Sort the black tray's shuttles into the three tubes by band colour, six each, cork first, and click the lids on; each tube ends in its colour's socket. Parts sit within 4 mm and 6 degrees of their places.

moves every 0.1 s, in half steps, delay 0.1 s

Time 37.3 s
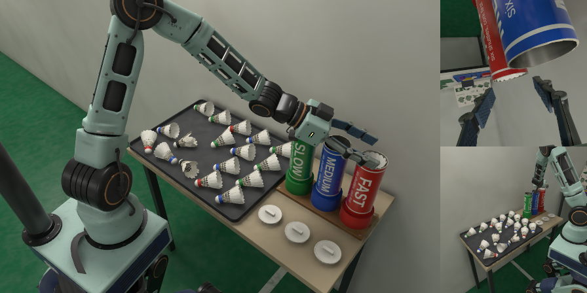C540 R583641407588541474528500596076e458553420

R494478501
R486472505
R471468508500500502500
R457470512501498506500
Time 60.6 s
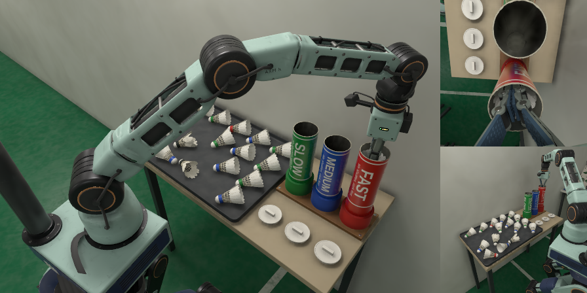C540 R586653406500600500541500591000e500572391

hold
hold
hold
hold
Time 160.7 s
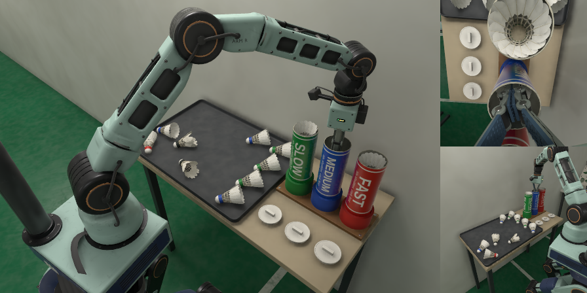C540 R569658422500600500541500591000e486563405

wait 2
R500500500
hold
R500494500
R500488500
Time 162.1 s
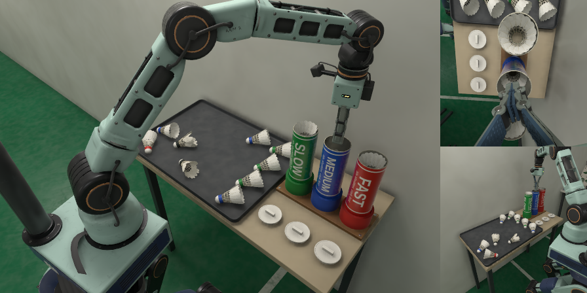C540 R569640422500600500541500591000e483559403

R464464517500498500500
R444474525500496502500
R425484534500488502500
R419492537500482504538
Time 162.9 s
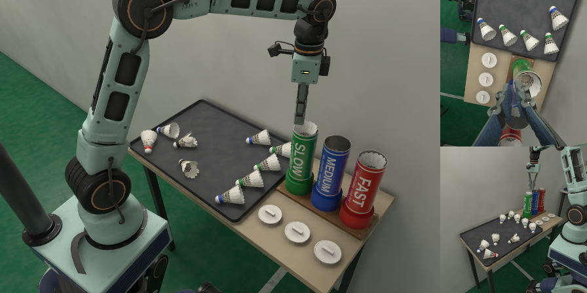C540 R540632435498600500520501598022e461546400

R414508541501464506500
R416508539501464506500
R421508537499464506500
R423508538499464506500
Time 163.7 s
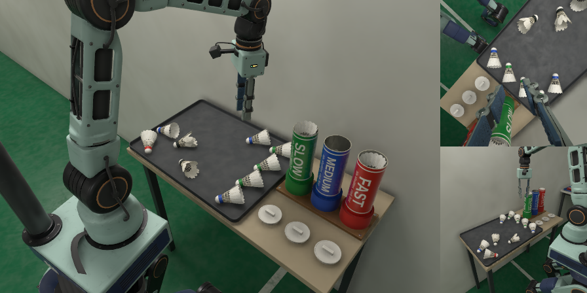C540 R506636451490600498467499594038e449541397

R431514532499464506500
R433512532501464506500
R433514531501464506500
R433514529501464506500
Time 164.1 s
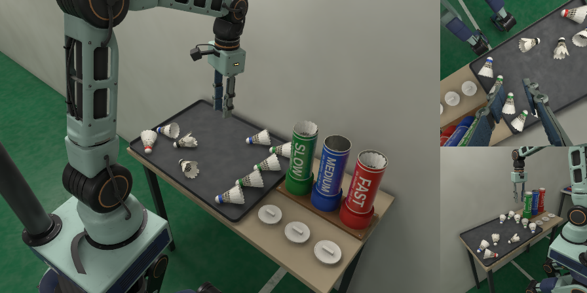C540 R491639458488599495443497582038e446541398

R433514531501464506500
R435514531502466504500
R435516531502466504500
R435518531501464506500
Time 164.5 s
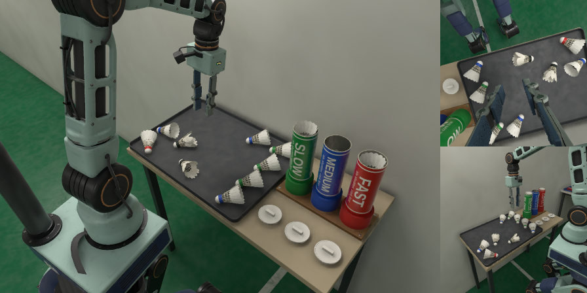C540 R477643464486599492423495564038e444541400

R433520532499464506500
R429522534499464506500
R429524532501466506500
R427526532501466506500
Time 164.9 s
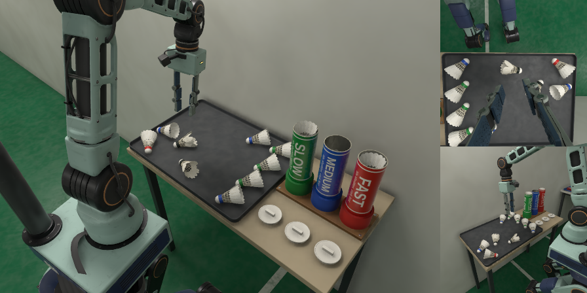C540 R462647471485598488409491541038e444542406

R425530534501464506500
R423536538501464506500
R418542539501466506500
R418548539502468504500
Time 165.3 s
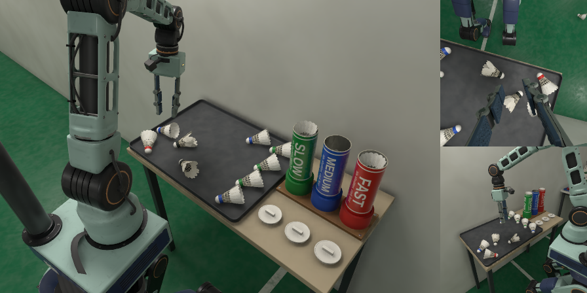C540 R445654479485598484402487515038e443546414

R423554536502470504500
R429558532502472504500
R439566529502478504500
R450570524502484504500
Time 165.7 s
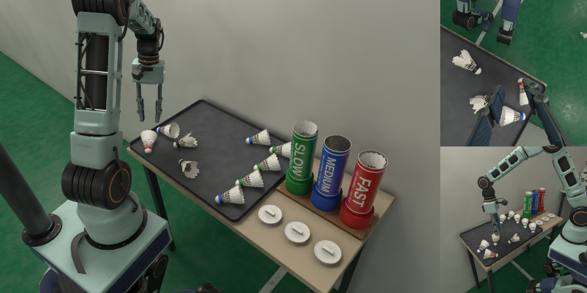C540 R429666486486597481401484493038e442553427

R469566513502492502500
R481562506
R492550503
R498540502502500500500
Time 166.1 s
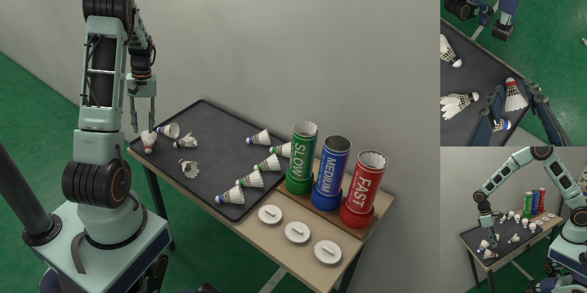C540 R423680489486597480402483488038e441559435

R502526500
R500516498
R500506500
hold
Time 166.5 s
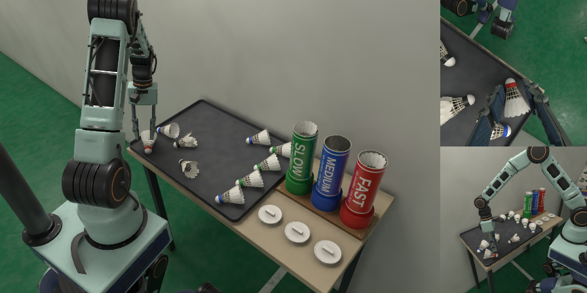C540 R422686489486597481402483487038e441560436

hold
R500502500
R500506500
R500512500
R500518500
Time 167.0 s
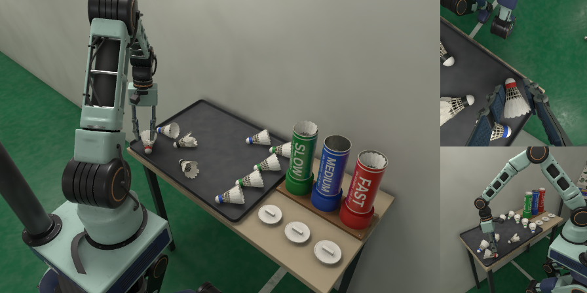C540 R423687489486597481402483487038e442561437

R500524500
R500528500
R500532500
R500532500
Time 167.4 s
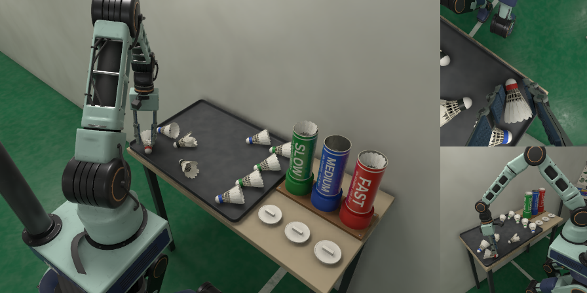C540 R423693489486597481402483488038e442564440

R500532500
R500530500
R500526500
R500518502
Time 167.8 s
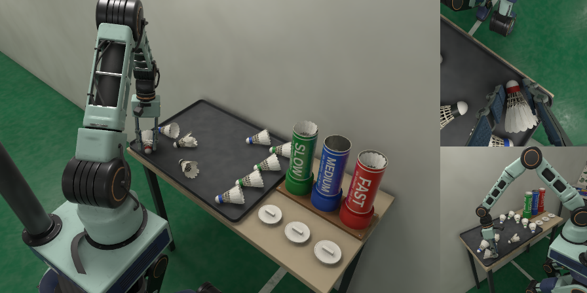C540 R423699489486597481402483488038e442567443

R500512500
R500508500
hold
hold
R500504500500500500483
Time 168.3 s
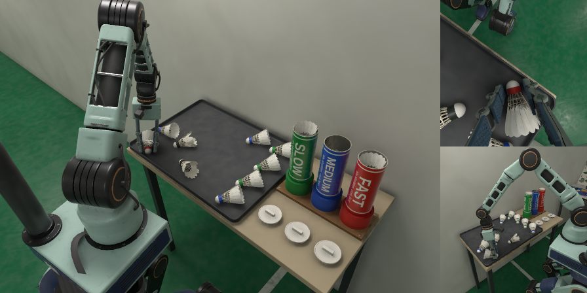C540 R423701489486597481402483488038e442568444

hold
hold
hold
hold
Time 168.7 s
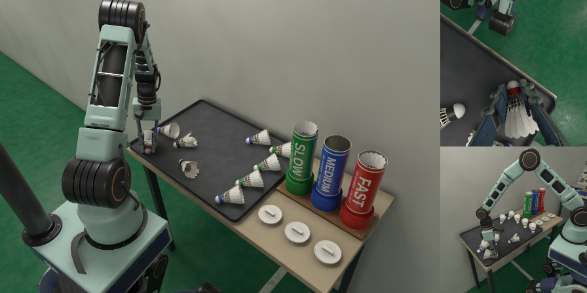C540 R423701489486597481402483488025e443569444

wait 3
R500494500
R500486500
R500474500
R498464500
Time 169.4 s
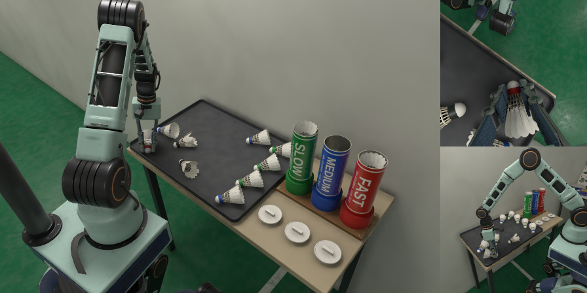C540 R423699489486597481402483487025e442567442

R498452500
R502440500
R510426499500502500500
R518416498500504498500
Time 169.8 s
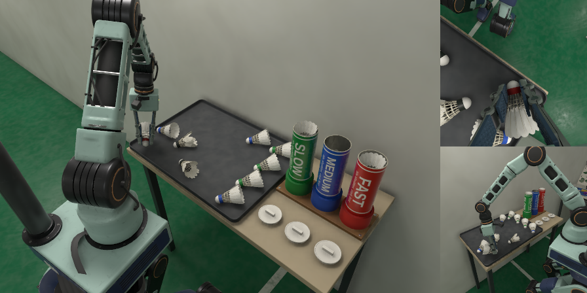C540 R423688489486597481402483488025e442560436

R534414499502508494500
R550414498505512490500
R566422498507516487500
R577430496509518485500
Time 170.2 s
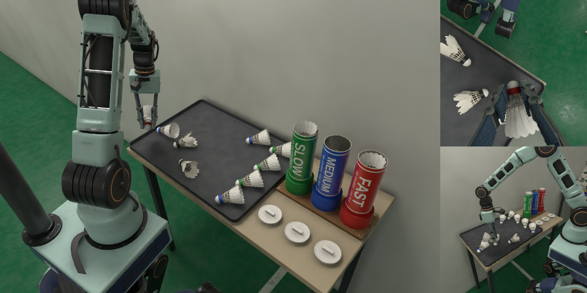C540 R431669489490598486401489494025e441551424

R585438497509522483500
R591444498511524483500
R593454498512526481500
R595460496512526479500
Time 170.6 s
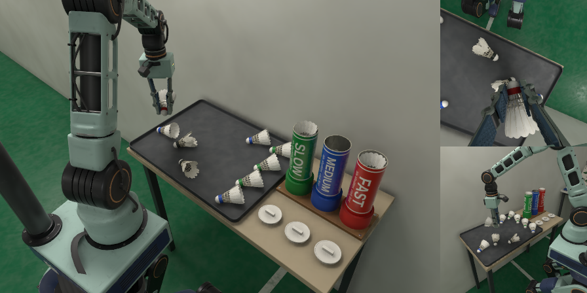C540 R450656488500600495401500511025e440545413

R591464496512526479500
R589466495514528479500
R589468493514528477500
R585472491514526477500
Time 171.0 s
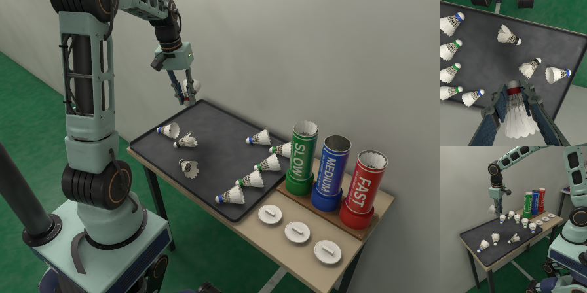C540 R470648487515599503406513531025e440542407

R585474491514528477500
R583478491514528479500
R579478489514526479500
R580478483514526479500
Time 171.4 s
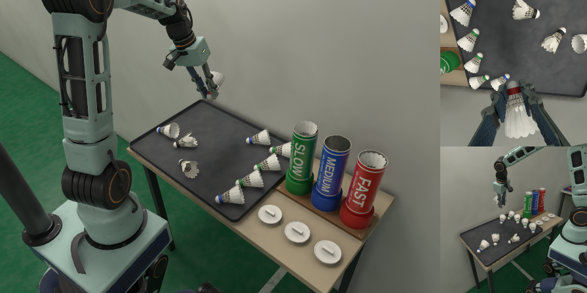C540 R488643485531595509417522552025e439541403

R578480476514528479500
R574482474514528479500
R573482472512526477500
R575482468512528477500
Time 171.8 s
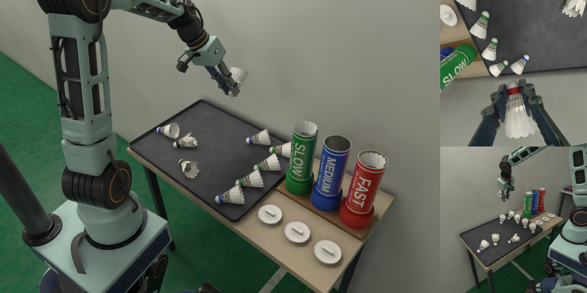C540 R505639480547588510434528570025e438540401

R573484464514528479500
R568486460514526479500
R566486455514526479500
R564486449514528479500
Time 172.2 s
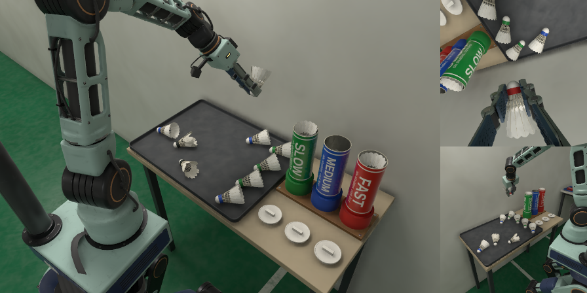C540 R520635472562578507454529584025e438540399

R563486445514528479500
R561488441514528479500
R562490435514528479500
R560490431512528479500
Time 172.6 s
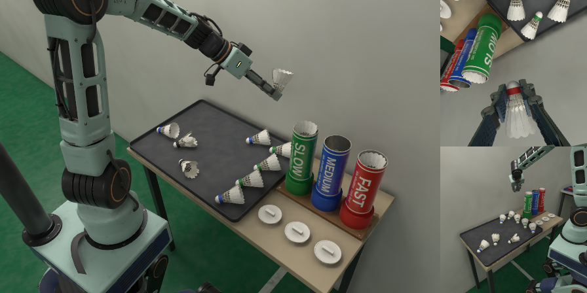C540 R534632460574568501477524594025e439539398

R561492425512528479500
R561492421514528479500
R561494417514528479500
R561496417512526479500
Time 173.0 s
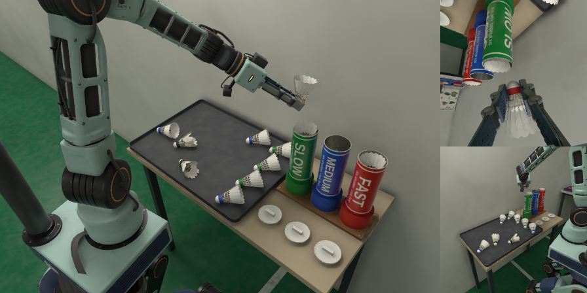C540 R547631443582556491500516599025e440540399

R563498417512524481500
R565502415511522483500
R567504419509520485500
R569508423509518487500
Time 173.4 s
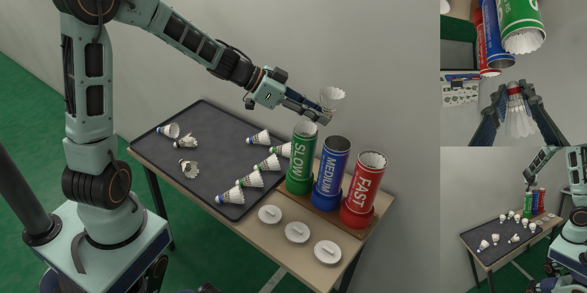C540 R561631425587546481519506598025e445542404

R566512433507514491500
R563516441505510492500
R558520453
R549526462
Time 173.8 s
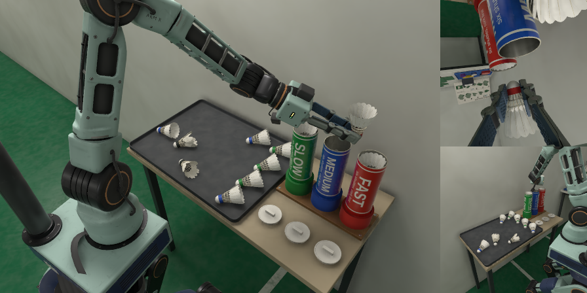C540 R576634411587541474528501596025e454547410

R534528477
R521532488
R508524497
R502516500
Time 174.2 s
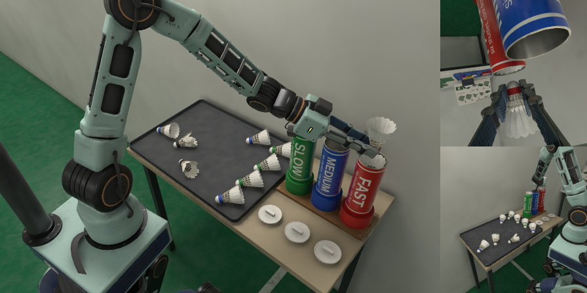C540 R583640407588541474528500596025e460550414

hold
R500504500500500500540
R500500500500500500540
R500500500500500500540
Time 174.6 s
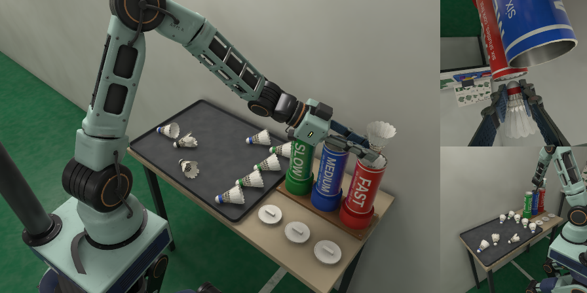C540 R583641407588541474528500596028e460551414

R500500500500500500540
R500500500500500500535
hold
hold
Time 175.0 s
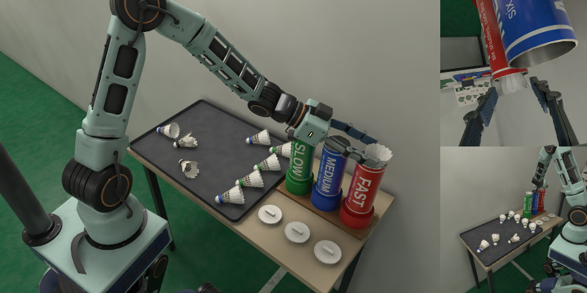C540 R583641407588541474528500596079e460551414

hold
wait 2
R500494500
R498486500
R496476502e482490495
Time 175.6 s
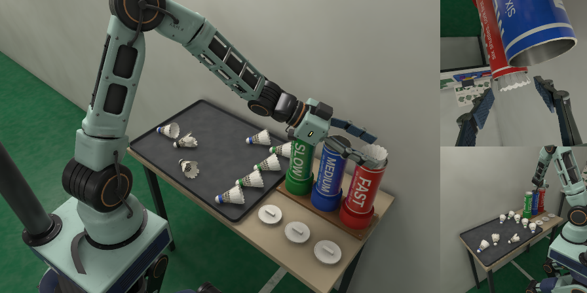C540 R583640407588541474528500596080e460550413

R492466505
R481458514500500504500
R468456521501500508500
R453460536501498514500
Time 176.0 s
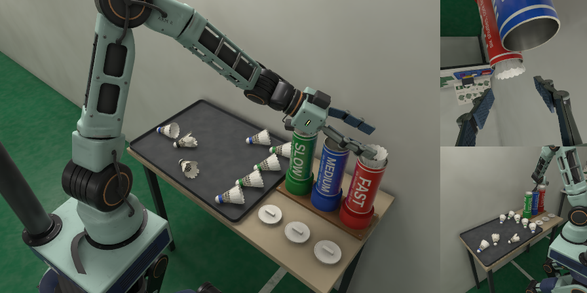C540 R578632409586543475528501596080e453546409

R440470549500498520500
R433484563502498526500
R428498570501498530460
R424510572501496534460
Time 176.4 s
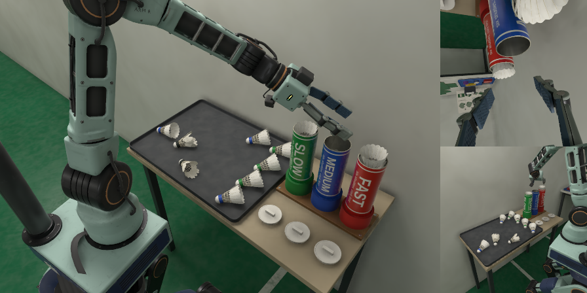C540 R564628422578558477525505597079e445541400

R426518566501496536460
R427524558503496538467
R426530548503496538500
R425534534503496538500
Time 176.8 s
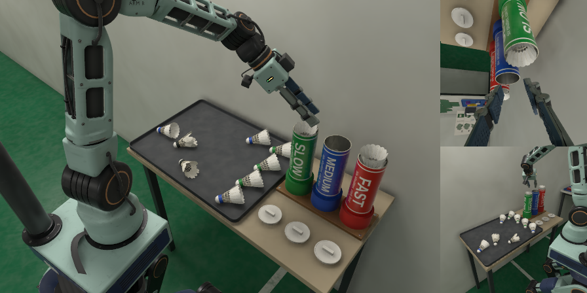C540 R548632435560577480520509598036e444540398

R426536524503496538500
R423538514503496538500
R421540505501496538500
R420542495501496538500
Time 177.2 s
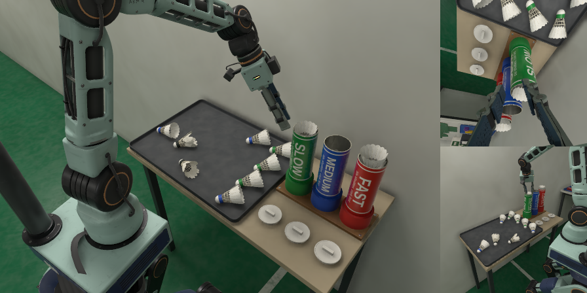C540 R531640438538591483513513598036e445540397

R422544491501496538500
R421546485503498538500
R421548481503498540500
R420552477501496538500
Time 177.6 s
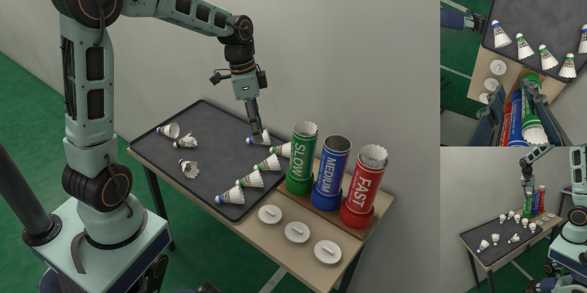C540 R514649435511598485507514599036e446540396

R420560475501496536500
R422566473501496534500
R428572474501498532500
R440576477502498528500
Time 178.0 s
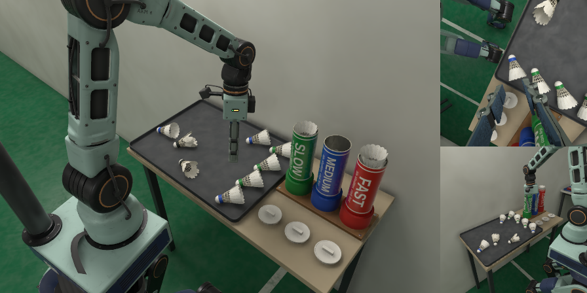C540 R498663430487598486500514599036e450541398

R452576480500498522500
R467572485501498514500
R481566492
R490552497
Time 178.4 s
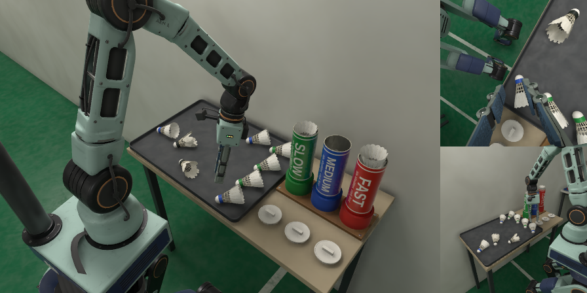C540 R490679427476596486497514599036e458546405

R496540500
R500528500
R502516500
R500506500
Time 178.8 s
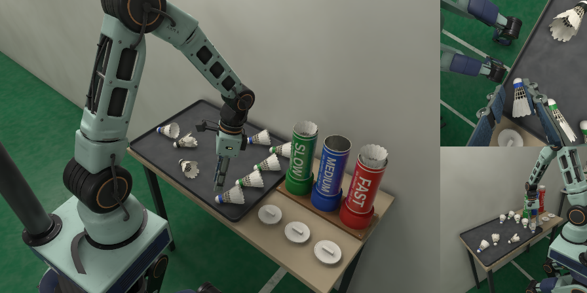C540 R490686427477596486497514599036e461548409

hold
hold
hold
R500502500
R500506500
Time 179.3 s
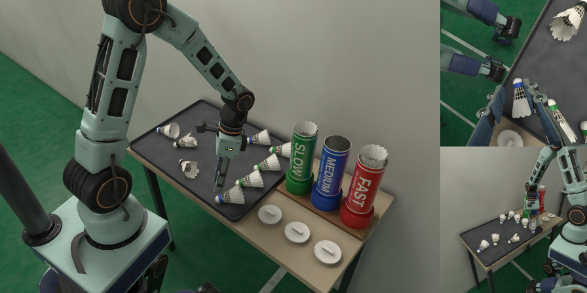C540 R489686427477596486497513599036e461548409

R500512500
R500516500
R500522500
R502528498
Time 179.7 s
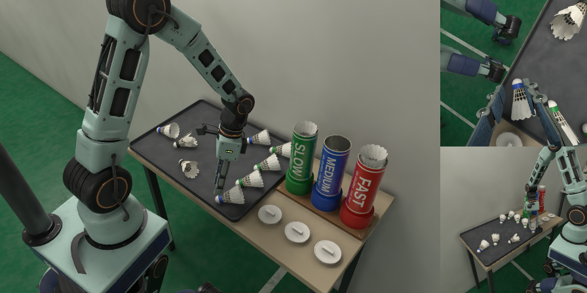C540 R489689427477596486497513599036e463550410

R502532498
R500532500
R500532500
R500530500
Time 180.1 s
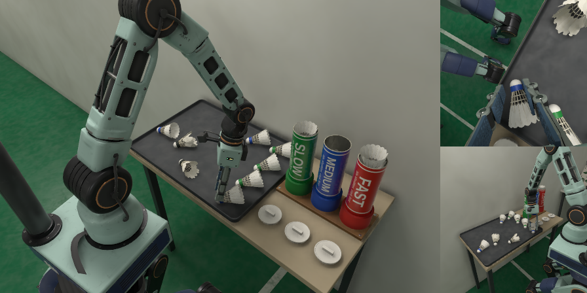C540 R490697427477596486497514599036e467554414

R500524500
R500518500
R500512500
R500508500
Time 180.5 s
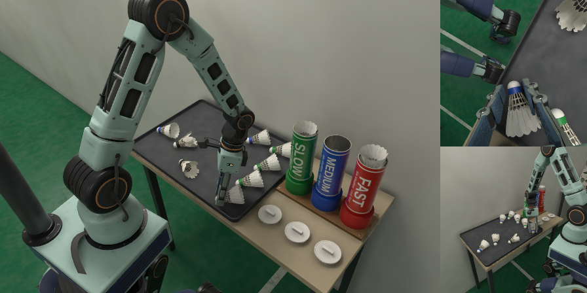C540 R490701427477596486497513599036e469556416

hold
hold
R500500500500500500485
hold
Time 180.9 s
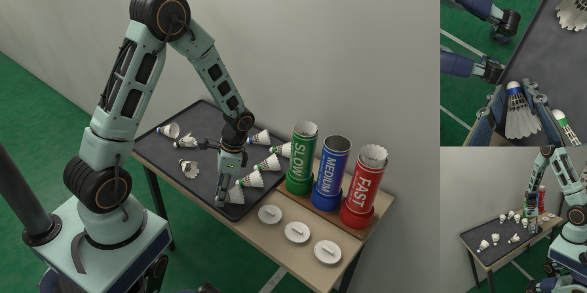C540 R490701427477596486497513599033e470556416

hold
hold
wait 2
R500494500
R500488500
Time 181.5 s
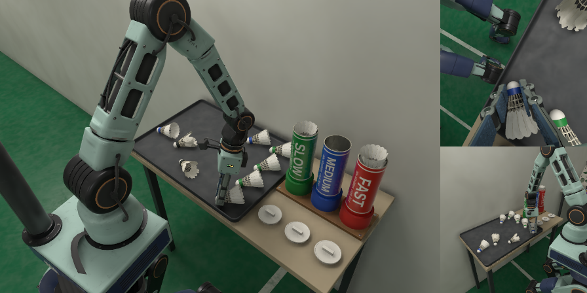C540 R490701427477596486497513599025e469556416

R500476500
R500464500
R500450500
R500442500
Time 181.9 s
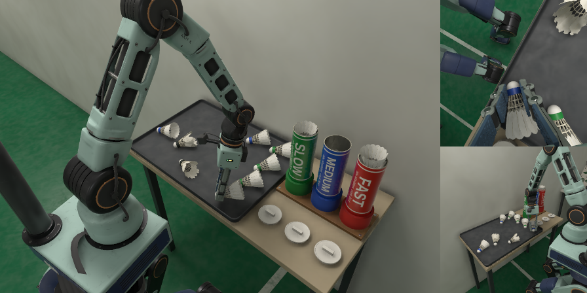C540 R490693427477596487497513599025e465552412

R506428504498502498500
R515420511499502492500
R528414522497502484500
R540414531496504476500
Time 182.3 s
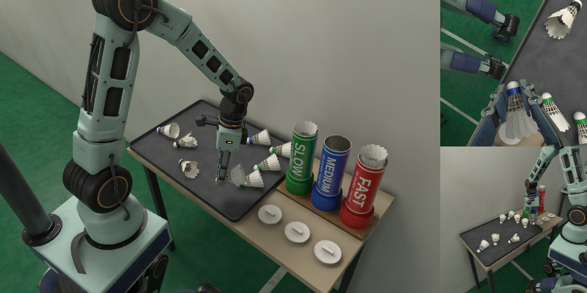C540 R493676429483598486500514599025e454544404

R549418536497506470500
R553426537497506466500
R557434535497506464500
R559440535497506462500
